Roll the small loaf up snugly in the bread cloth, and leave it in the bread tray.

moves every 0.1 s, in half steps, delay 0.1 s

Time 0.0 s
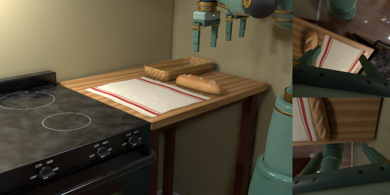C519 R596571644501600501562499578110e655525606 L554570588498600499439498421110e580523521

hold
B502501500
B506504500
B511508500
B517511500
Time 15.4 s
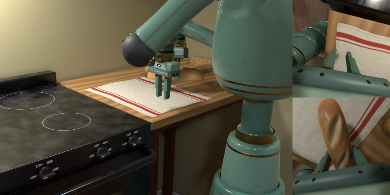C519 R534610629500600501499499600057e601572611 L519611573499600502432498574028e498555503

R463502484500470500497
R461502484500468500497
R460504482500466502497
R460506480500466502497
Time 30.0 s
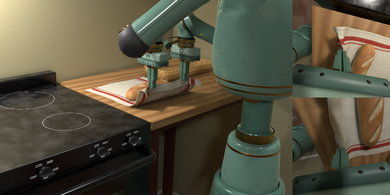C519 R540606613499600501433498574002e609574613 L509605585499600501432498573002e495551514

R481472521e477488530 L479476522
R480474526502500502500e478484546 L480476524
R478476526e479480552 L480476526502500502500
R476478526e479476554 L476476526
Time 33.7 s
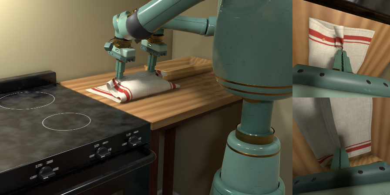C519 R509608648490599512434485573002e587555639 L478607619490599512433484573002e499544543

R496506503 L499506506
R497510505500502500500 L499510504
R495512507 L497510505
R495512505 L497510505
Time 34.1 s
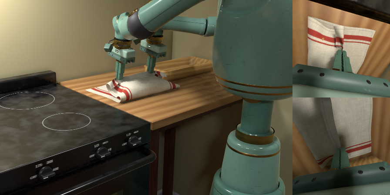C519 R508609648490599511434485574002e586554639 L478608620490599512433484573002e500543544

R497512505 L497510505
R496512503 L499510504
R496512503 L499512504
R499514504 L499512504
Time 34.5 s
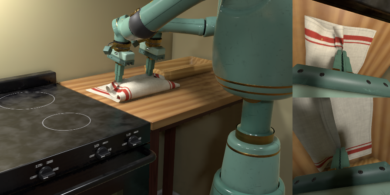C519 R507612649490599511434485574002e585554638 L477611621490599512433484573002e501543546

R499512504 L498510502
R498512502 L498510502
R496510503 L496512501
R499510504 L498512500
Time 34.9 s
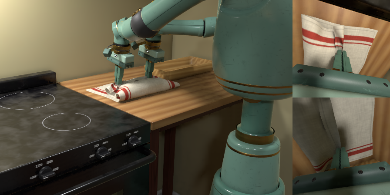C519 R507615650490599511434485574002e584553638 L477613622490599512433484573002e503543548

R498510502 L498510500
R500512502 L500510502
R500512500 L498510502
R498510500 L498510502
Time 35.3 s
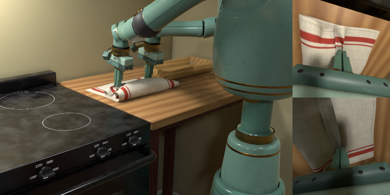C519 R506618651490599512435485574002e584553637 L476616622490599512433484573002e504543549

R498510500 L498510502
R498510500 L501512504
R502512502 L500512502
R502512502 L500512500
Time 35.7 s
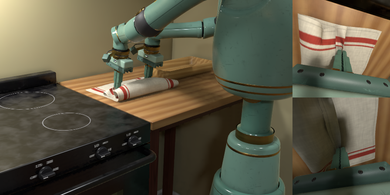C519 R506620651490599511434485574002e583553636 L476619623490599512433484573002e506543552

R502508500 L500508500
R500504498 L500506500
hold
hold
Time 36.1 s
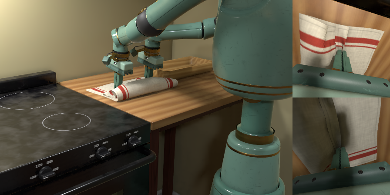C519 R506622651490599511434485574002e583553636 L476621623490599512433484573002e507543553

hold
R500500500
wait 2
R498498502500500500514 L500500502500500500515
R497498505500500500515 L499500504
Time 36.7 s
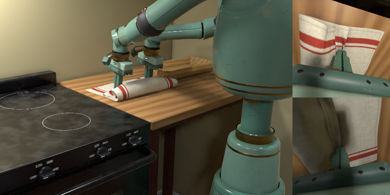C519 R506622651490599511434485574005e582553636 L476621623490599512433484573002e507543553

R495498505 L497498507
R493498505500500500505 L495496507500500500505
R495496505 L495496505
R496494503 L494496503
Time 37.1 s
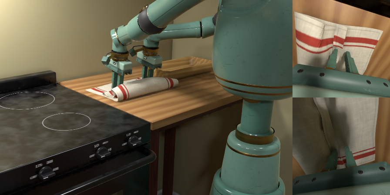C519 R505622652490599511434485574022e581551636 L475620625490599512433484573022e508541555

R498490502 L496492501
R500484502500500500503 L500484500500500500503
R502474500498500498500 L502476500
R502466498 L502468500498500498500
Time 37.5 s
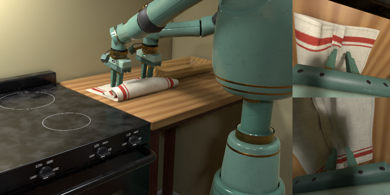C519 R504619653490599511434485574025e581551636 L475618625490599512433484573025e508540556

R502460500498500498500 L500462500495500497500
R502460500497500496503 L498460498495498497503
R502464500495498495500 L499462496497500496500
R500468498 L499464492497500496500
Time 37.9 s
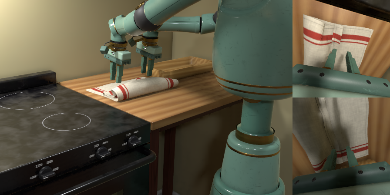C519 R505611653492599509434488574028e581550638 L474610625492599509432487573028e505539554

R501472494497500496500 L500466486497500496500
R502476487497500496500 L500466478495500497500
R501480480495500497500 L502468467495500497500
R499482472495500497500 L501470459495500497500
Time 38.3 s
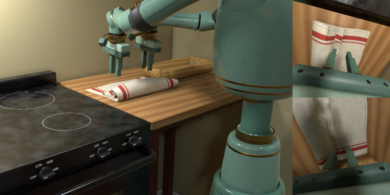C519 R505606651494600506433492574028e580549638 L474603621494600507432491573028e501539550

R499486468495500497500 L502474455495500495500
R499490468497500496500 L504478455
R500494467 L508484454497500496500
R502498467498500498500 L510488450497498496500
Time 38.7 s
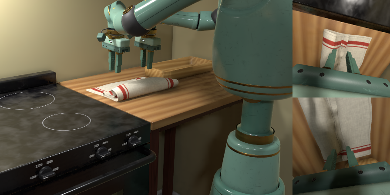C519 R504603645497600504433495574028e579549636 L475598612496600505432494573028e496541541

R504502463 L511486445498496498500
R505502461498500498500 L514486441498494498500
R505502459 L518490438497494496500
R505504457500500498500 L523494435497494496500
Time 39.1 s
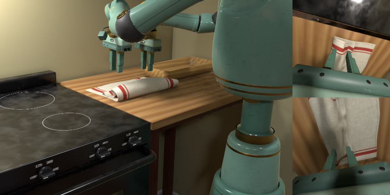C519 R505603637498600502433497574028e579551633 L477595601497600504430495571028e492543529

R505506459 L525494435498492498500
R505506461498500498500 L525494433498492498500
R504504463 L524492437497492496500
R502502465 L524492439497490496500
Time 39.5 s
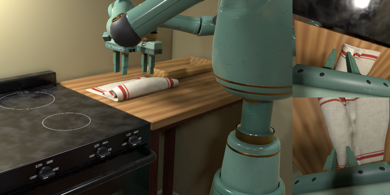C519 R506605628499600502433498574028e579553630 L482594587497600503426496567028e490544515

R503498469 L523492443498490498500
R505498473 L521496448500492498500
R504500477 L517498457500494498500
R503502479 L514498465498494498500
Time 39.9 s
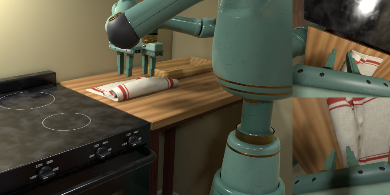C519 R507605622499600502433498575028e579555627 L486592575498600503422497562028e488543503

R503502483 L510500476
R504502489 L507500483
hold
hold
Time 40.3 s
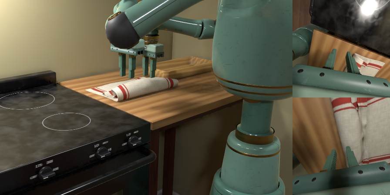C519 R507605619499600501433498575028e579556625 L488592570498600502421498561028e488542497

R500498500
hold
hold
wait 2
R502500502 B500500501
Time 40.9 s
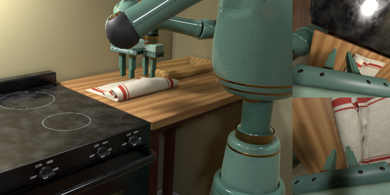C519 R507605619499600501433498574028e579556625 L488592570499600502421498561028e488542497

R505500503500502498500 B500500503
R505500505 B500500504
R505498505500502500500 B500500505
R508498509 B500500507
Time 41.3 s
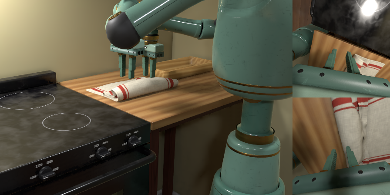C519 R507605619500600501433499575028e579556625 L488592569499600502420498560028e489542496

R510500510500504500500 B500500508
R510500510 B500500509
R510500512500504500500 B500500510
R511500514500506500500 B500500512
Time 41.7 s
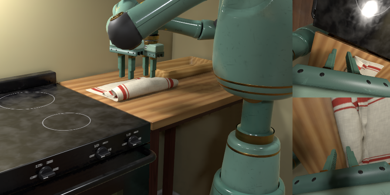C519 R507605619499600501433499574028e579557626 L487592567499600501419498558028e490542494

R513500516500506500500 B500500513
R515498518500506500500 B500500514
R515498518500506500500 B500500515
R516500520500506500500 B500500517
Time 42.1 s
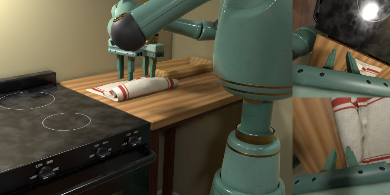C519 R507605619499600501434499575028e579558627 L487592562499600501416498555028e492542490

R518500521500506500500 B500500517
R518500521500508500500 B500500518
R518500523500508500500 B500500519
R521500525500508500500 B500500520
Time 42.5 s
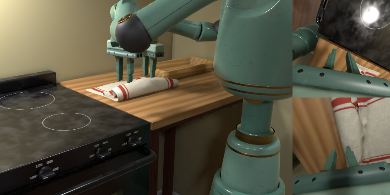C519 R507605619499600501434498575028e578560629 L486592557498600501414498550028e495542485

R523500527500508500500 B500500521
R523498527500508500500 B500500522
R521498527500508498500 B500500523
R521500527500510498500 B500500523
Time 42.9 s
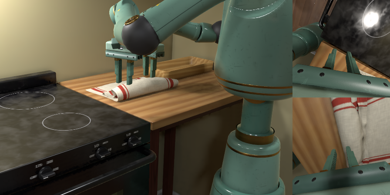C519 R507605619499600501433498574028e578562632 L486592550498600501411498545028e499542479

R523500527500510500500 B500500523
R523500528500510500500 B500500524
R525500530500510500500 B500500525
R525500530500510500500 B500500525
